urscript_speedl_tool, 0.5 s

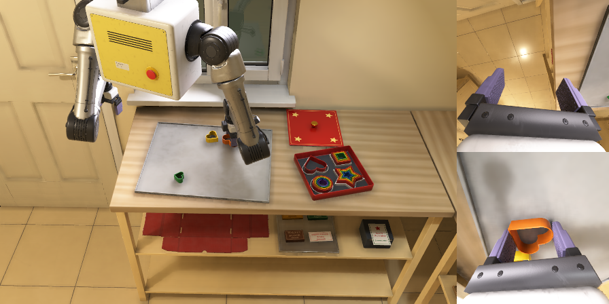R 21 1286 1442, 0 100 0, 26 0 -96, 66. L -513 1171 1507, 0 100 0, 92 0 -40, 94. Base. Camera 1319, 0 69 72, 100 0 0

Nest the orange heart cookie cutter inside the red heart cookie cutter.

speedl(in_tool([0.015, 0.012, -0.073, 0.00, 0.01, -0.04]), a=5) # right
rq_move(84) # right
speedl(in_tool([0.000, 0.000, 0.000, 0.00, 0.00, 0.00]), a=5) # left
rq_move(0) # left
set_base([0.000, 0.000, 0.000])
